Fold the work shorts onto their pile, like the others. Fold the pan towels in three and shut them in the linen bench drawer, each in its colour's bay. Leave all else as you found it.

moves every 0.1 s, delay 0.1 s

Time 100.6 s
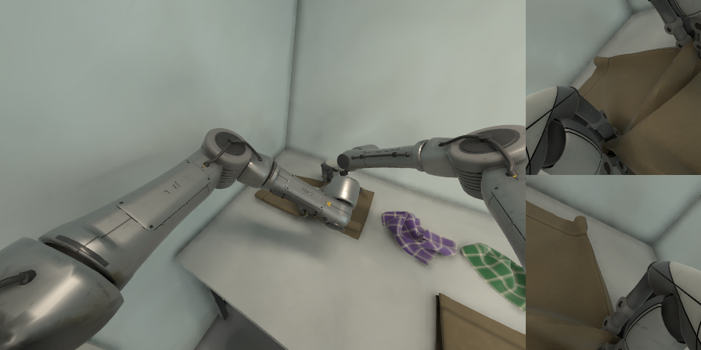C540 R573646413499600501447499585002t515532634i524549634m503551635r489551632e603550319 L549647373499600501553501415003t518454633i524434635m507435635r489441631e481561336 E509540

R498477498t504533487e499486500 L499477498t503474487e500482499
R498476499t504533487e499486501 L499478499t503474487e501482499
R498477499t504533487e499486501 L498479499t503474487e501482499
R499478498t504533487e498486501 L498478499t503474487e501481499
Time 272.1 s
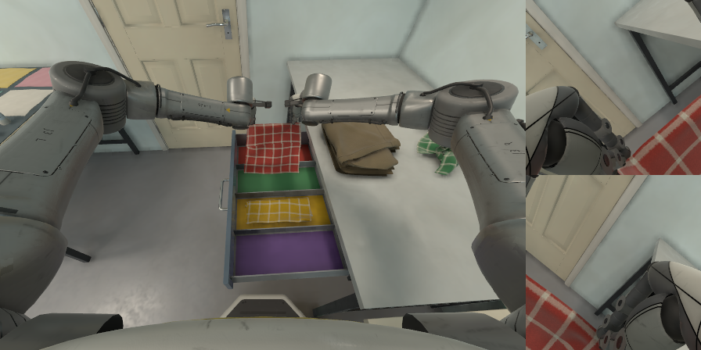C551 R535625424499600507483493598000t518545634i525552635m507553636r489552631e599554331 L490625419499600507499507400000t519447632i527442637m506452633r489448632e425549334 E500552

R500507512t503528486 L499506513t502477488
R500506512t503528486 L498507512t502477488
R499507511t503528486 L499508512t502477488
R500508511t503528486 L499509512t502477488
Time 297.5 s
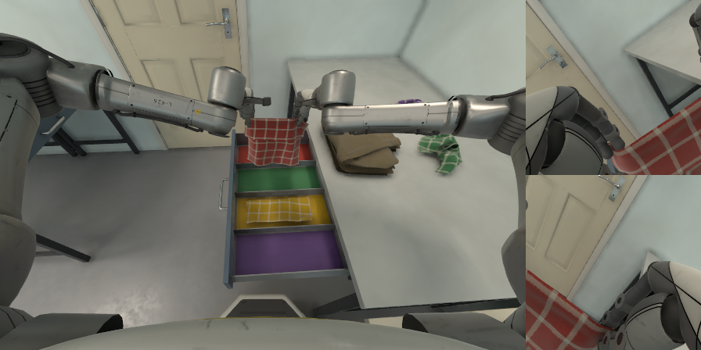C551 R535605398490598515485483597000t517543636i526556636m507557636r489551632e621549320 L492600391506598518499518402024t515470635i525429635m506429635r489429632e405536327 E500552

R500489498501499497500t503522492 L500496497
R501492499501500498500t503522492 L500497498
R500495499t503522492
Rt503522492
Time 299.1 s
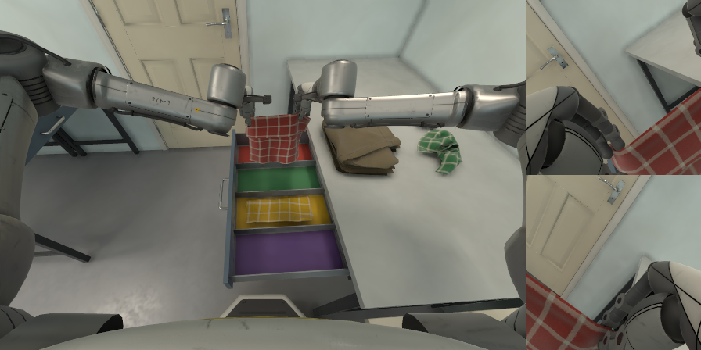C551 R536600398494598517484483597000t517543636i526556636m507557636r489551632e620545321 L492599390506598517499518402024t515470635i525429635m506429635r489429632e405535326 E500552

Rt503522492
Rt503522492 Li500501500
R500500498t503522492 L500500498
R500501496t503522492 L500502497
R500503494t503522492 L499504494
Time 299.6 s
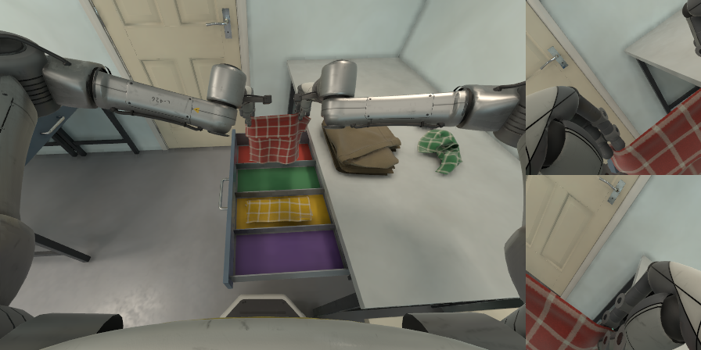C551 R536600398494598517484483597000t517543636i526556636m507557636r489551632e620545321 L492599390506598517499518402024t515470635i525430635m506429635r489429632e405535326 E500552

R500505493t503522492 L499507492500500499500e499502500
R499508493t503522492 L499509492e498504500
R499510494500500499500t503522492 L499511493
R500512496t503522492 L499513496
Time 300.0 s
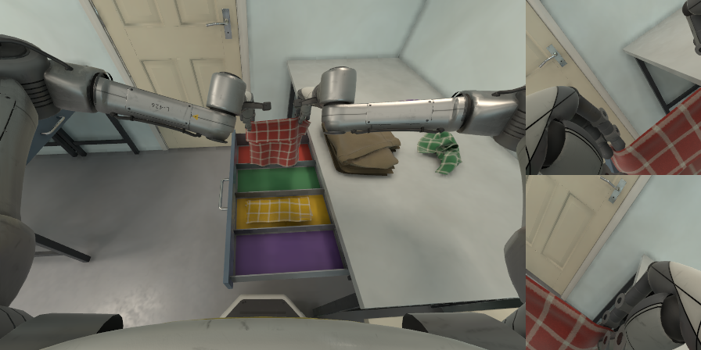C551 R536603396494598517484483597000t517543636i526556636m507557636r489551632e621547320 L492602387507598517499518402024t515470635i525430635m506429635r489429632e405537326 E500552

R500513499t503522492 L499514498i499500500
R500514501t503522492 L499514500
R500514502t503522492 L499514502
R499512504t503522492 L499511504
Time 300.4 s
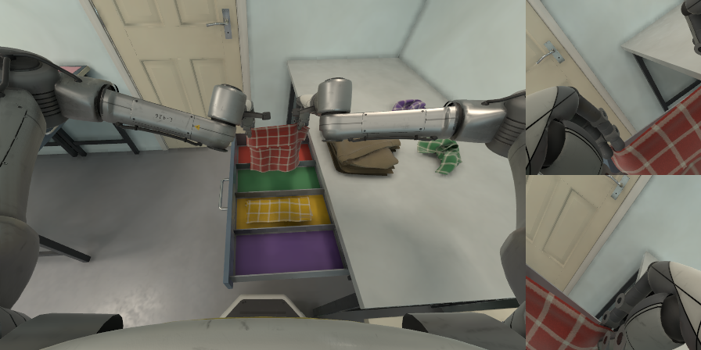C551 R536609396495599516484483597000t517543636i526557636m507557636r489551632e621551320 L492608387507598517499517402024t515470635i524430636m506429635r489429632e405541327 E500552

R499507506t503522492 L499507506
R499504508t503522492e493501505 L499504508
R500503511t503522492 L499502510i501500500
R499502513t503522492 L499501513
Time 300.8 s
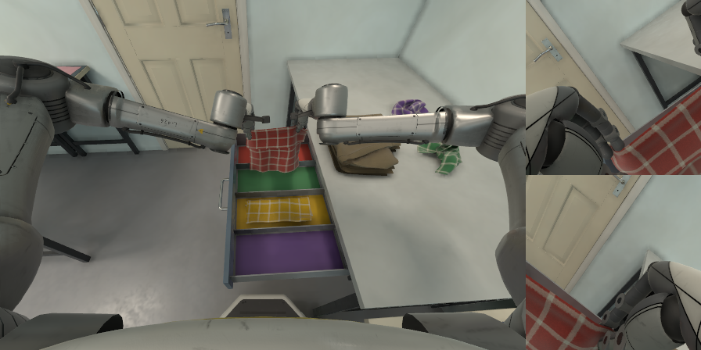C551 R536613398495599516484483597000t517543636i526557636m507557636r489551632e619554321 L492612390507598517499517402024t515470635i524430636m506429635r489429632e405544327 E500552

R499500515t503522492 L499501515e506501503
R499500515t503522492 L499501516e506500504
R499501514t503522492 L499501515
R500503513t503522492 L499502513
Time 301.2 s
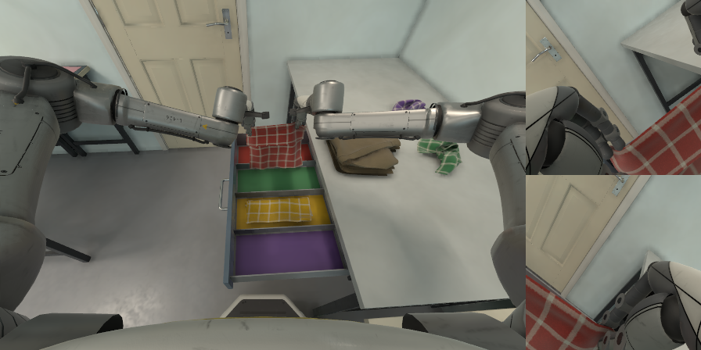C551 R535614405495599516484483597000t517543636i526557636m507557636r489551632e616554323 L492614396507598517499517401024t515470635i525429636m506429635r489429632e408545328 E500552

R500503513501500500500t503522492 L499503512
R500503512t503522492 L499504512501500500500
R499503512501500500500t503522492 L499504513i499500499
R499504512t503522492 L499504513
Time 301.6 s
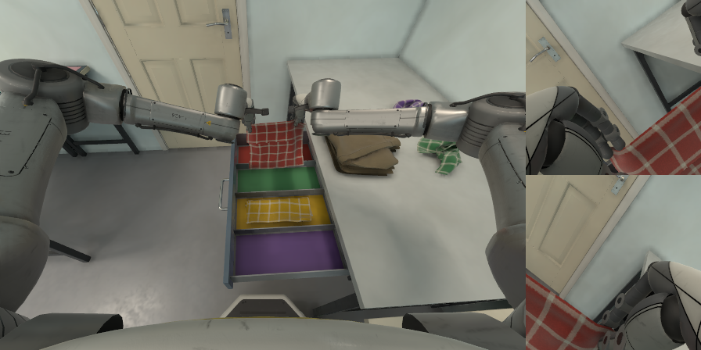C551 R535616411496599516483483597000t517543636i526557636m507557636r489551632e612555325 L491615402507598517499517402024t515470635i525429636m506429635r489429632e410546329 E500552

R500505512501500500500t503522492 L499505512501500500500
R499505512502500500500t503522492 L499506511502500500500
R499505511t503522492 L499506511e507506502
R499506511t503522492 L498506512e509504503
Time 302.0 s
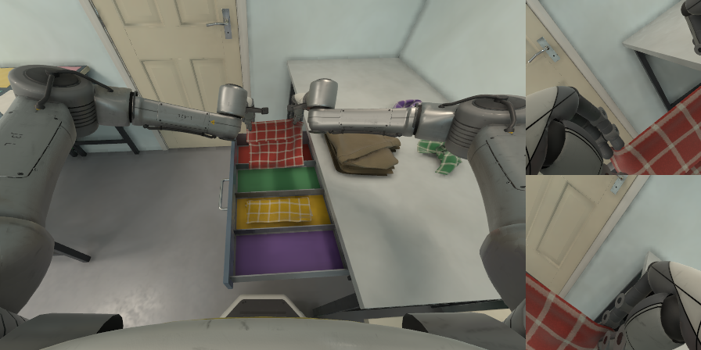C551 R535619417495598518483482597000t517543636i526557636m507557636r489551632e609558327 L491618408507598518499518402024t515470635i525429635m506429635r489429632e412549330 E500552

R499506511501500500500t503522492 L499505512i500501501
R500506512t503522492 L499506511502500500500
R500507512502500500500t503522492 L500507510
R500507511t503522492 L499507511
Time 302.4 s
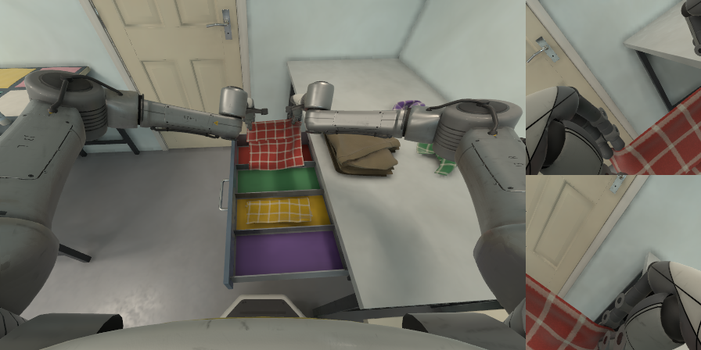C551 R534623422495598518483481597000t517543636i526557636m507557636r489551632e605561328 L491622414507598519499520402024t515470635i525429636m506429635r489429632e415552331 E500552

R500508510t503522492 L499508511501500500500
R499508510502500501500t503522492e488507505 L499508511502500500500
R500507510t503522492 L499508511
R500507510t503522492 L499508510
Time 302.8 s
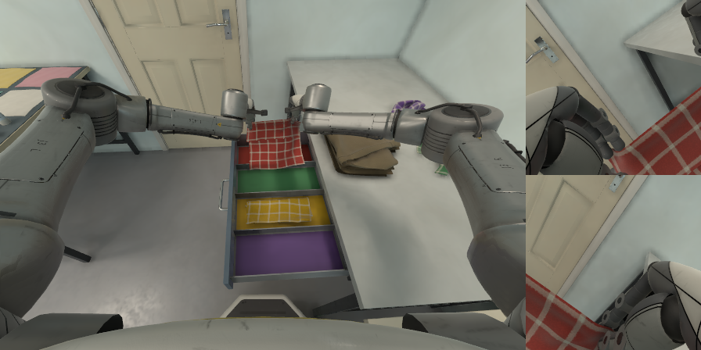C551 R534626428495598520483479596000t517543636i526557636m507557636r489551632e601563329 L490625419506598521499521402024t515470635i525430636m506429635r489429632e418555331 E500552

R500508509501500500500t503522492 L499508509502500500500
R500509508502500500500t503522492 L499509509
R499509508502500500500t503522492 L499509509502500500500i500500499
R500509508502500500500t503522492 L499509508e510509501
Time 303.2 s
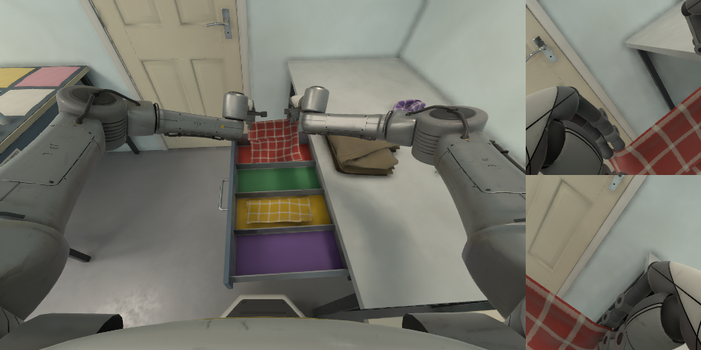C551 R534630432494597522483478596000t517543636i526557636m507557636r489551632e598566330 L490629424506597522499523403024t515470635i525430636m506429635r489429632e421559332 E500552

R500509508502500500500t503522492 L500509507502500500500e511510501
R501509508t503522492 L500508507e510511500
R500509506502500500500t503522492 L499508506502500500500e509511500
R500508504t503522492 L499507504
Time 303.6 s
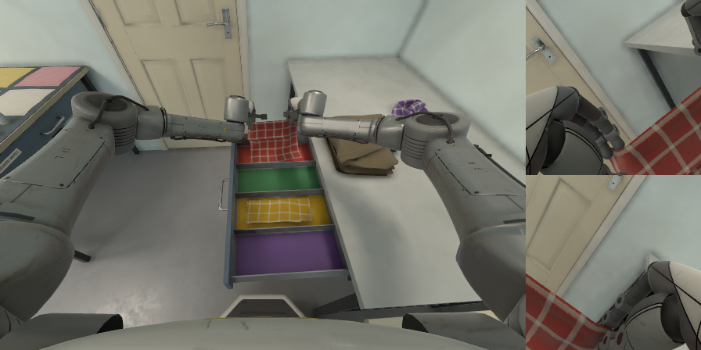C551 R534634436494597523483476596000t517543636i526557636m507557636r489551632e593570331 L490633428506597524498524403024t515470635i525429635m506429635r489429632e424562332 E500552

R500505503t503522492 L500505503
R500501502t503522492 Li500500501
R500500500t503522492 L499500500
Rt503522492
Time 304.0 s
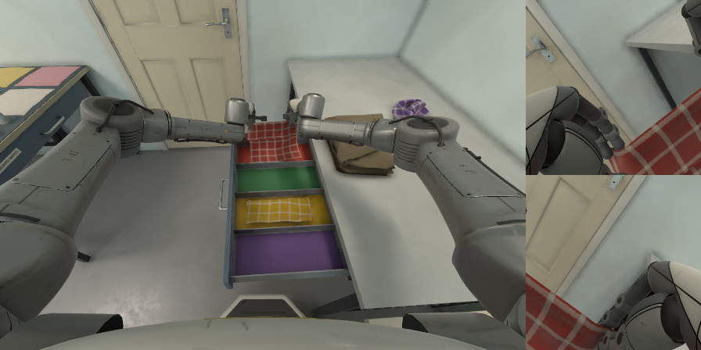C551 R534637438494597525483475595000t517543636i526557636m507557636r489551632e591572331 L490636430506597525498525403024t515470635i525429635m506429635r489429632e426564332 E500552

Rt503522492
Rt503522492
Rt503522492
Rt503522492 Li500501499
Rt503522492
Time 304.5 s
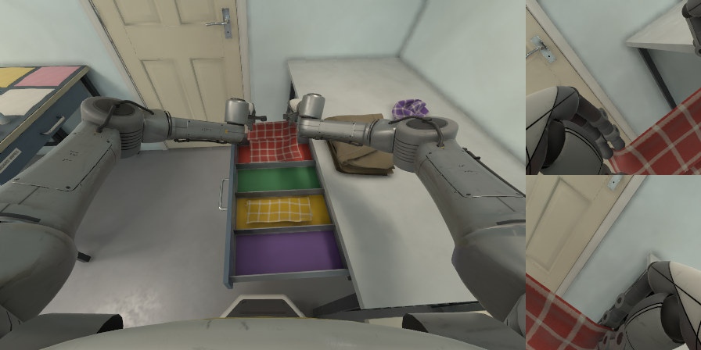C551 R534637438494597525483475595000t517543636i526557636m507557636r489551632e591572331 L490636430506597525498525403024t515470635i525429636m506429635r489429632e426565332 E500552

R500499498t503522492 L499499498501499500500
R500500498501500500500t503522492 L499501499
R500502498t503522492 L500503499501500500500
R499504498501500499500t503522492 L500504498
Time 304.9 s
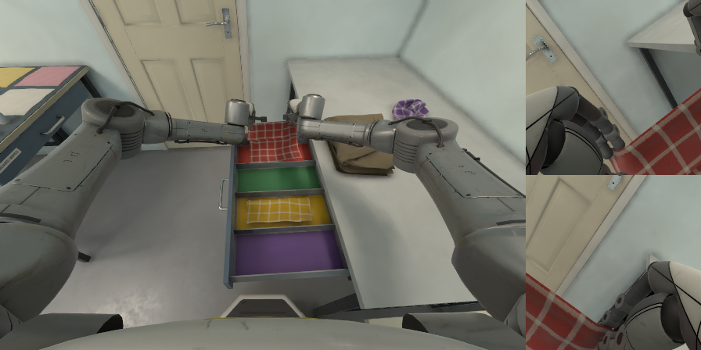C551 R534637438494597526483474595000t517543636i526557636m507557636r489551632e591573331 L490636430506596526499526404024t515470635i525430635m506429635r489429632e426565332 E500552

R499505498502501499500t503522492 L500505498502500500500
R499506497502501499500t503522492 L500507498
R499507496502500499500t503522492 L500508497502500500500
R499507497503500499500t503522492 L500508497502500500500
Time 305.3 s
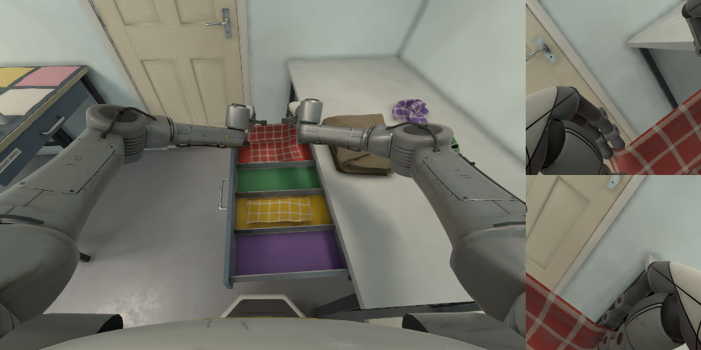C551 R534640438496596528484472595000t517543636i526557636m507557636r489551632e590576330 L490639430506596528499528404024t515470635i525430635m506429635r489429632e426568331 E500552

R499507497t503522492 L500508498502500500500
R500507497502500499500t503522492 L500507498502500500500i499500501
R500506497502500499500t503522492 L499507497502500500500
R500507497502500500500t503522492 L499507497502500500500
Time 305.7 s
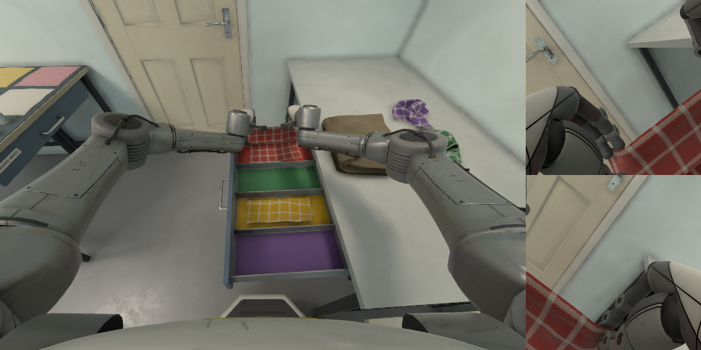C551 R533643437498595531483469594000t517543636i526556636m507557636r489551632e590580329 L490643429506595531499531405024t515470635i525429636m506429635r489429632e426572330 E500552

R500507498t503522492 L500507498502500500500
R500508497501500500500t503522492 L500508498i501500499
R500507497502500500500t503522492 L499508497501500500500
R500507497t503522492 L499507497502500500500e505507498
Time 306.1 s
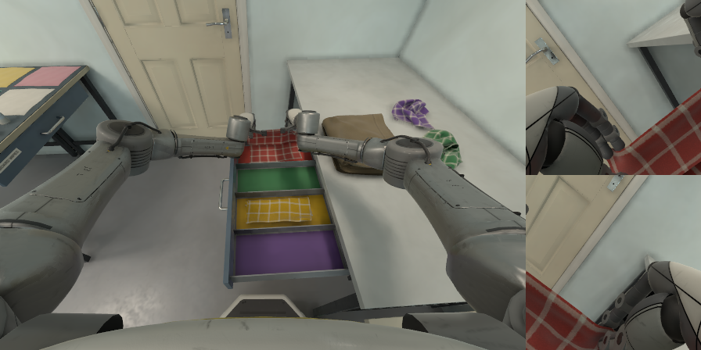C551 R533647437497595532484468593000t517543636i526557636m507557636r489551632e589583327 L490647429505594533499533406024t515470635i525430635m506429635r489429632e427576329 E500552

R500506497t503522492 L500506497
R500505495501500500500t503522492 L500505496
R501504494t503522492 L499504495
R501503493500500500500t503522492 L499503493
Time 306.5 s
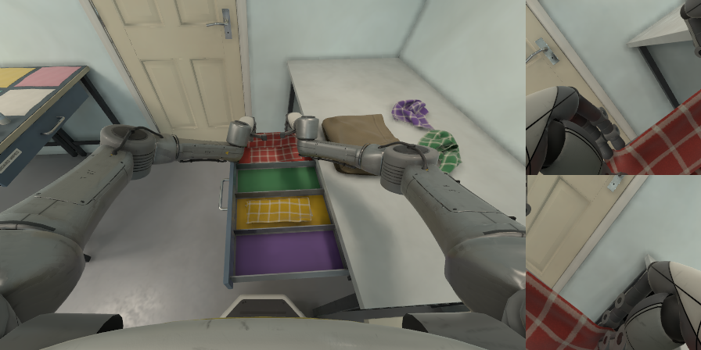C551 R534650436497594534484466593000t517543636i526556636m507557636r489551632e589587326 L490650428505594534499534406024t515470635i525429635m506429635r489429632e427579328 E500552

R500502492t503522492e501499501 L500503492
R499502491499500500500t503522492e501498501 L500502491499500499500
R500501492t503522492 L500500491i499501501
R500500491498500500500t503522492 L500500491498500500500
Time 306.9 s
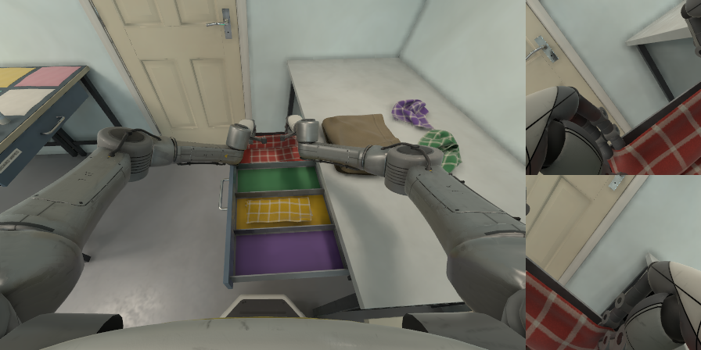C551 R533651433497594533484467593000t517543636i526556636m507557636r489551632e591587325 L490651425506594533499534406024t515470635i525429635m506429635r489429632e425580328 E500552

R500500491t503522492 L500501491i499501500
R500501491498500500500t503522492 L500500491499500500500
R501501492t503522492 L500500491499500500500
R501500492499500500500t503522492 L500500493498500500500
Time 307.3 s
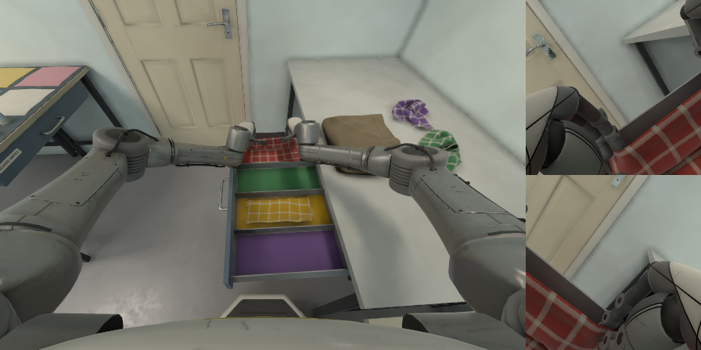C551 R534652430497595531484469594000t517543636i526557636m507557636r489551632e593587325 L490652421506595532499532405023t515470635i524430635m506429635r489429632e423579327 E500552

R501500493499500500500t503522492 L500500494i500499500
R500499495t503522492 L500499495
R500499497t503522492 L500499496
Rt503522492
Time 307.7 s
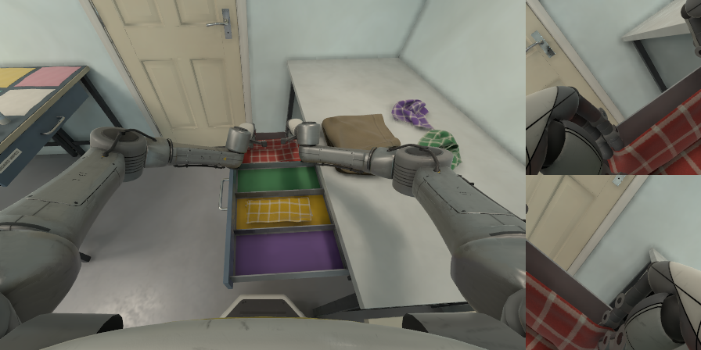C551 R534652427497595530484470594000t517543636i526557636m507557636r489551632e595587324 L491652419506595530499530405024t515470635i524429635m506429635r489429632e422579327 E500552

Rt503522492 Li501500500
Rt503522492
Rt503522492
Rt503522492
Rt503522492 Lt500497500i500502500m500502500r500503500
R500499497t503522492 L499498498t501494500i499506500m500505500r500506500
R500499496499500499500t503522492 L499498496499500500500t500498500i499501500m500501500
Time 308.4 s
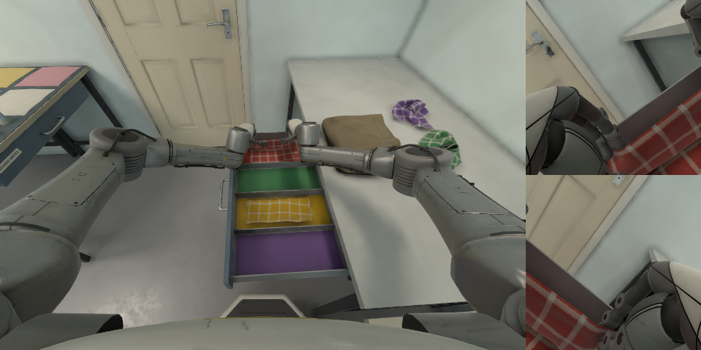C551 R534653427497595530484470594000t517543636i526556636m507557636r489551632e595587324 L491652419506595530499530405022t515468635i525430636m506431635r489430632e422579327 E500552

R500499494t503522492 L500499495t501490497i499505498m500503499r500506499
R499499493499500500500t503522492 L500499494499499500500t500499500i500502500m500502500r500501499
R500501491498500500500t503522492 L499500493498499500500t500495498i500504499m500502499r500502500e502497502
R500501491t503522492 L499500493498500500500t501490497i499507498m500503499r500502500
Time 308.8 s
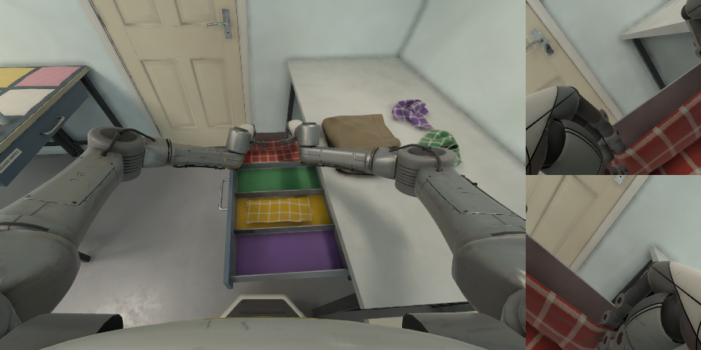C551 R534653425498596528484472595000t517543636i526557636m507557636r489551632e596586324 L491652417506596529500529404012t517462634i525434635m506434635r489436631e421579327 E500552

R500500491498500500500t503522492 L499501493t501483494i499510497m500505498r500503500
R501501491t503522492 L500502492498500500500t501488496i499507498m500503499
R501501491499499500500t503522492 L500502492t498511503i501495502m500498501r500496500
R501502491498500499500t503522492 L500501492498500500500t497515505i501494502r500496500
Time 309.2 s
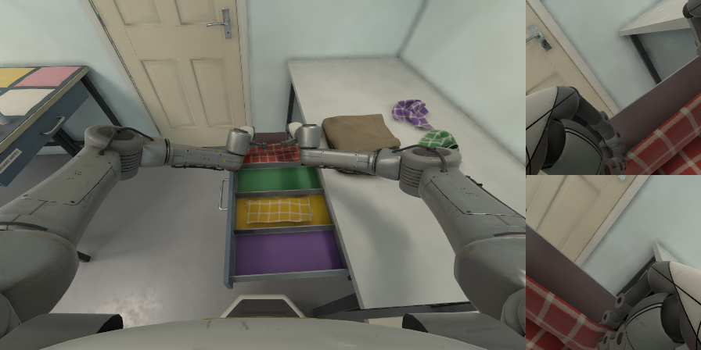C551 R534654421498597526484474595000t517543636i526557636m507557636r489551632e599586323 L491654414506596526500526403000t518453631i524439634m506438634r489438631e420578327 E500552

R501501492498500499500t503522492 L499501492498500500500t497515504i501494502
R500501493498500500500t503522492 L500501492498500500500t499505501i500497501m500499501
R500503492497500500500t503522492 L500503493497500500500t500499500
R501504492496500500500t503522492 L500503493496500500500
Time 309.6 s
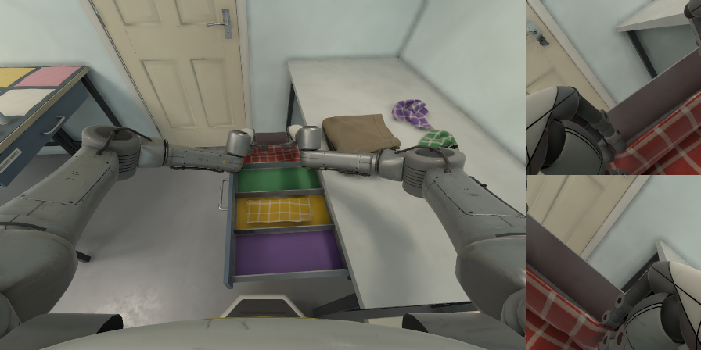C551 R535655418498597523484477596000t517543636i526557636m507557636r489551632e600586323 L491655411506597523500523403016t516466635i525433636m506435635r489435631e419578327 E500552

R501504493496500500500t503522492 L500503493496500500500i500501500
R501504494496500500500t503522492 L500504493496500500500
R500504494496500499500t503522492 L500505494496500500500i499502499
R500505495496500499500t503522492e495494505 L500504495496500499500i499502499
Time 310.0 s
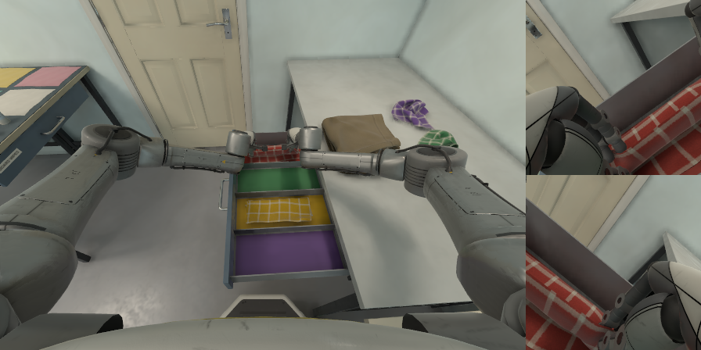C551 R535657416499598517484483597000t517543636i526557636m507557636r489551632e601585323 L491657408507598517500517401014t516464635i525433636m506435635r489435631e419577327 E500552

R500505496495500500500t503522492 L499504496495500499500e505495503
R500505497494500500500t503522492 L499505497495500500500i500502500
R500504497495500499500t503522492 L500504498495500500500
R500505497496500499500t503522492 L500505497495500500500
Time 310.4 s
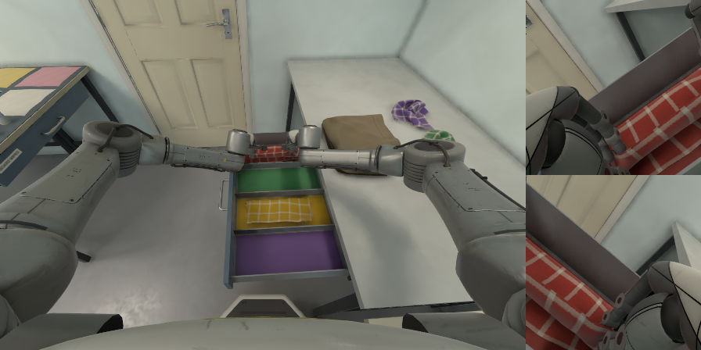C551 R535660414499600510483490598000t517543636i526557636m507557636r489551632e599582324 L491660407507599510500510401014t516464635i525434636m506435635r489435631e420576328 E500552

R499504498496500500500t503522492 L499503498496500500500i500501499
R499503498497500500500t503522492 L499502498
Rt503522492 L499500499499500500500
Rt503522492
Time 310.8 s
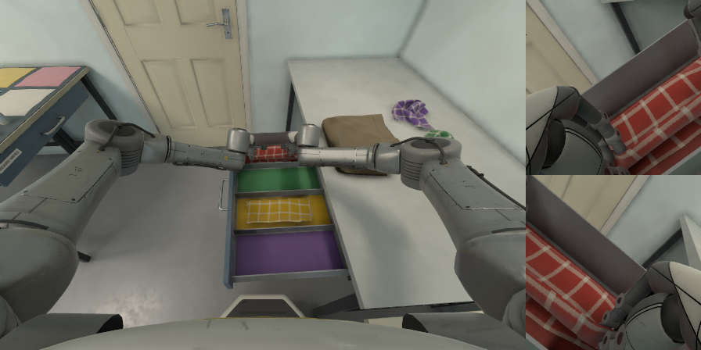C551 R535663413500600505483495598000t517543636i526557636m507557636r489551632e597581326 L491661406508600505500505400013t516464635i525435635m506435635r489435631e422575328 E500552

Rt503522492
Rt503522492
Rt503522492 Lt500501500m500493500r500492500
Rt503522492 Li500501500m500494499
Rt503522492 Lm500494499r501489502
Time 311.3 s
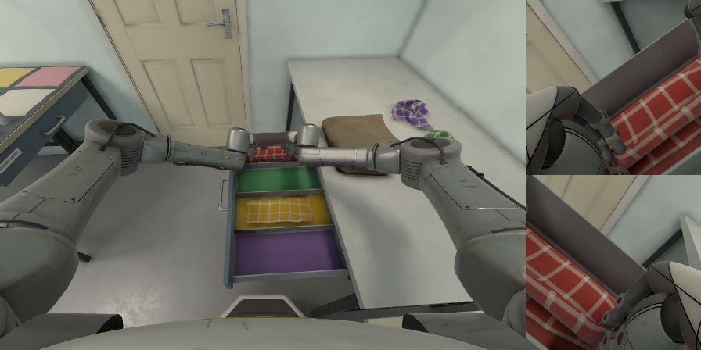C551 R535662413500600505483495598000t517543636i526557636m507557636r489551632e597581326 L491661406508600505500505400015t516465635i525435635m506431635r489430631e422575328 E500552

Rt503522492 Lm500492500r501488502
Rt503522492 Li500501500m500491500r500488501
Rt503522492 Lm500491500r500490500
Rt503522492 Lm500491500r500490500
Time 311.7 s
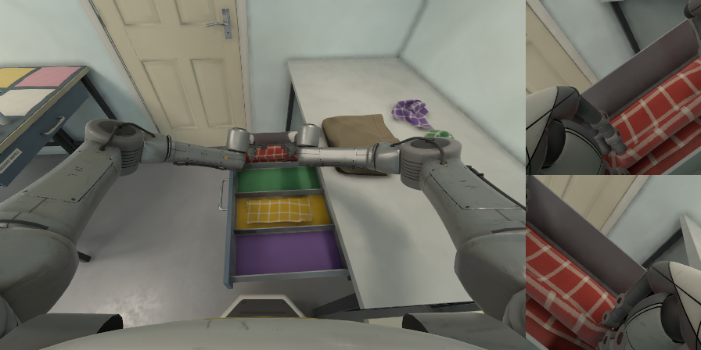C551 R535662413500600505483495598000t517543636i526557636m507557636r489551632e597581326 L491661406508600505500505400021t516465635i525435635m506421635r489416633e422575328 E500552

Rt503522492 Lm500493501r500490499
Rt503522492 Lr500491499
Rt503522492 Lr499492499
Rt503522492
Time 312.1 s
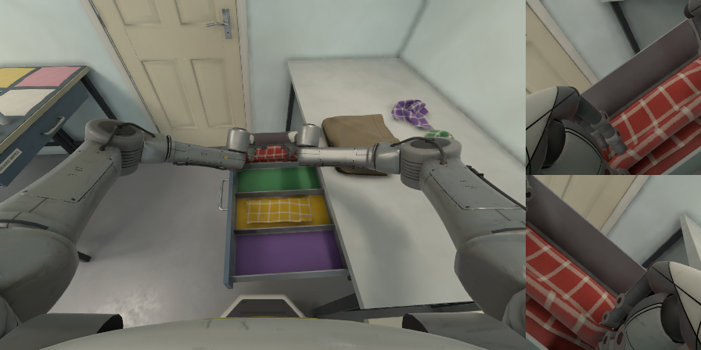C551 R535662413500600505483495598000t517543636i526557636m507557636r489551632e597581326 L491661406508600505500505400025t516465635i525436635m506413636r489403632e422575328 E500552

Rt503522492
Rt503522492
Rt500504498i500504501m499504500r501504500
Rt500498499
Rm499504500
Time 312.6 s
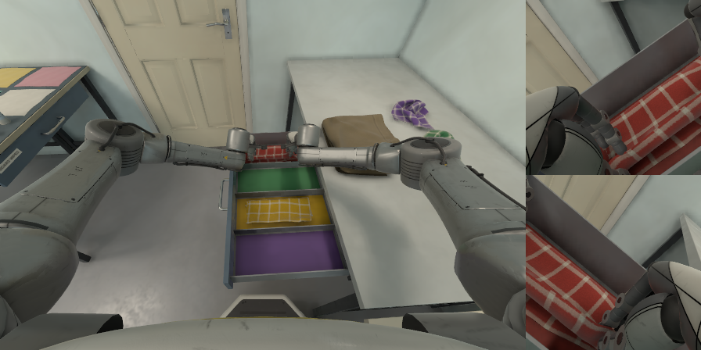C551 R535662413500600505483495598000t517544635i526559637m507559636r489553631e597581326 L491661406508600505500505400025t516465635i525436635m506413636r488400632e422575328 E500552

Rt500497499i499504501m500504500r500504500
Rt499495500m500504500
Rt499493500i499504501m500504500r500504500
Rt499492501i499504501m500504500r500504500
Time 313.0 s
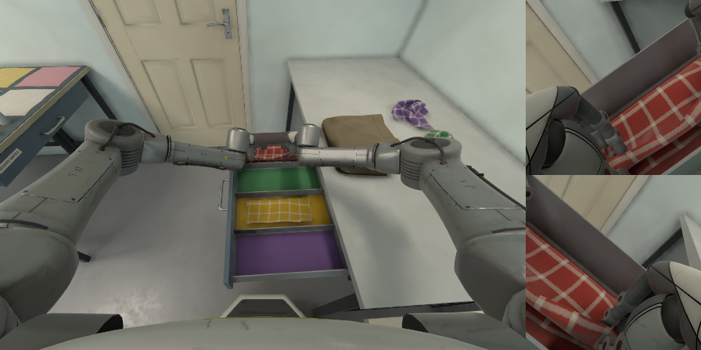C551 R535662413500600505483495598009t517539634i526563638m506564636r489558631e597581326 L491661406508600505500505400025t516465635i525436635m506413636r488400632e422575328 E500552

Rt499491500m500504499
Rt499491500i500503500m500504499r500503500
Rt499491500i501503501m500504500r500503500
Rt499495500m500504500r500503500
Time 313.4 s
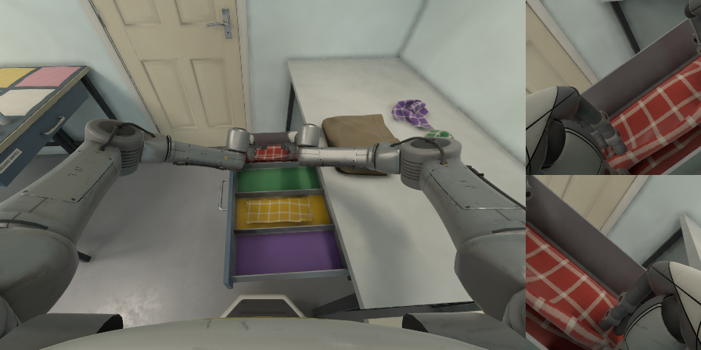C551 R535662413500600505483495598023t515528634i525565638m506569635r489562631e597581326 L491661406508600505500505400025t516465635i525436635m506413636r488400632e422575328 E500552

Rm500504500r500504500
Ri500503500m500504499r500504500
Ri500503500m500504499r500504500
Ri500503500m500504500r500505500 L500498498
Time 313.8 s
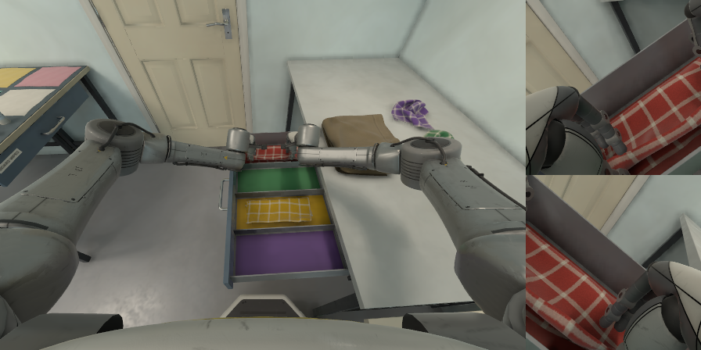C551 R535662413500600505483495598031t514525634i525569639m506574635r489567631e597581326 L491661406508600505500505400025t516465635i525436635m506413636r488400632e422575328 E500552

R500496499i500503500m500505500r500505501 L501496498
R500492499i501503500m500506501r500506501 L501493498
R500487498501500501500m500505500r500506501 L501489497501500500500
R500485496i500501500r500505500 L501486495
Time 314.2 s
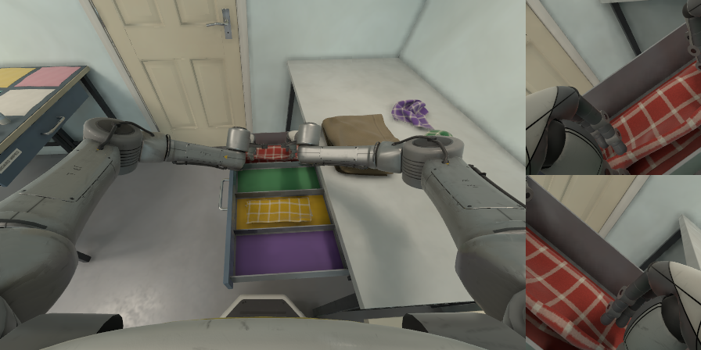C551 R535660413500600505483495598036t514525634i526573639m506581635r489573632e598581326 L491660406508600505500505400025t516465635i525436635m506413636r488400632e421574328 E500552

R500483494501500500500i500499500r500505500 L501483493501501500500
R500480492501499500500r500505500 L500480492502501500500
R500479493502499500500r500505500 L499479493502500500500e494488502
R501478495502500500500i500501500r500505500 L499479495502500500500e495487502
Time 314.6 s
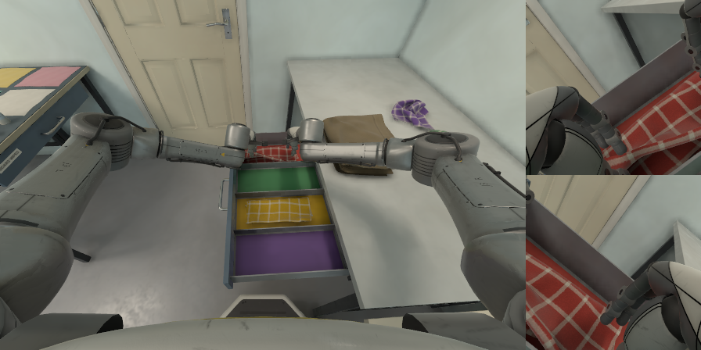C551 R535653411499600507483493598037t514525634i526573639m506583635r489580632e602577325 L492652404508599508499508400025t516465635i525436635m506413636r488400632e418571328 E500552

R500479496502500500500r500505500 L500480497e497488502
R500479497r500505500 L500480497501500500500e498489502
R500480497502500500500i500499500r500505500 L500479496502500500500e496489501
R501479497r500505499e505487501 L500479496502500500500
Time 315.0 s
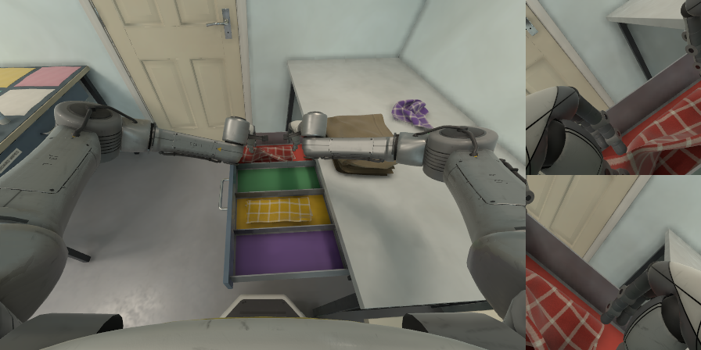C551 R535644410499599510483490598037t514525634i526574639m506583635r489586632e606573325 L492643403508599510499510401025t516465635i525436635m506413636r488400632e415565329 E500552

R499479495502500500500r500505499 L500479496502500500500
R499478495502500500500i500501500r500505499 L499478496502500500500
R500479496r500504500 L500479495502500500500
R500479497502500500500 L500479495
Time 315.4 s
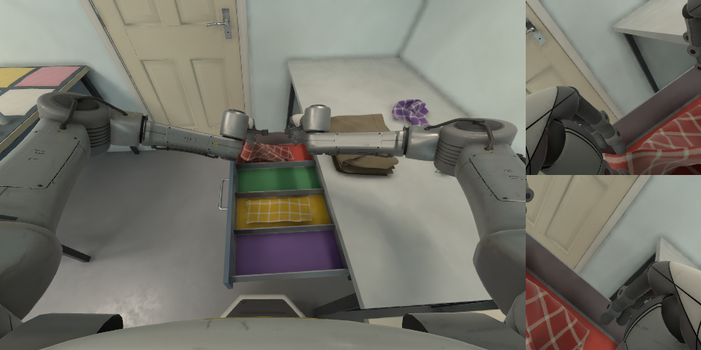C551 R535635409499599513483486598037t514525634i526573639m506583635r489592631e609568324 L492634401508599514499514401025t516465635i525436635m506413636r488400632e412560329 E500552

R499479496i500500499 L500479496502500501500
R499479495502500500500 L501479496e499486501
R500481496i500498499 L501481496502500500500
R500483496501500500500i499496499 L500483496
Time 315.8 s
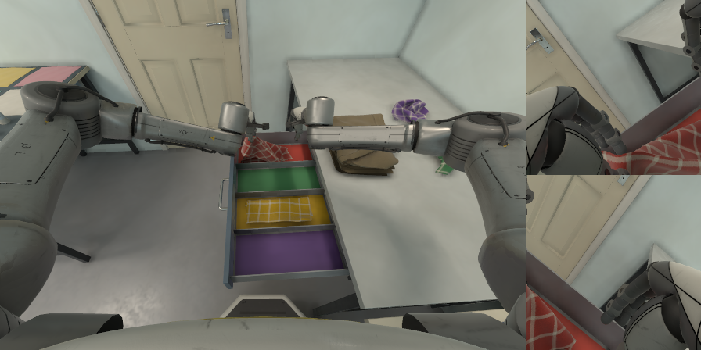C551 R535627408499599516483484597037t514525634i526573638m506583635r489594632e612564324 L492626400507598516499516401025t516465635i525436635m506413636r488400632e410555329 E500552

R500487497501500500500i499495499e501492501 L499487497
R499491497i499496499 L499491498
R500495499i500497499 L499496498
R500498499i500498499 L499498498501500500500
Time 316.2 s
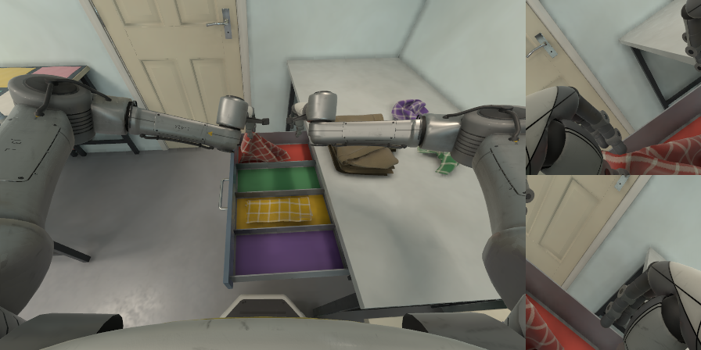C551 R535622407498598517483483597034t514525634i525568637m506583635r489594632e613561324 L492621399507598517499517401025t516465635i525436635m506413636r488400632e409552329 E500552

hold
Ri500499499 L500499499500500500500
hold
hold
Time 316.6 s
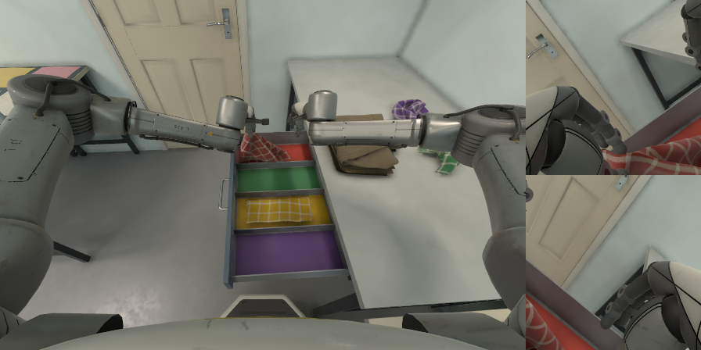C551 R535622407499598517483483597033t514525634i525566635m506583635r489594632e613561324 L492621399507598518499518402025t516465635i525436635m506413636r488400632e409552328 E500552

hold
R500499499500500501500i500503500m500497500r500497500
R499500499500500502500t500497499i500514500r500486500
R498502498499500504500i500514500m500498500r500488500 L500498499
R495505497498500506500t500497500 L500497499
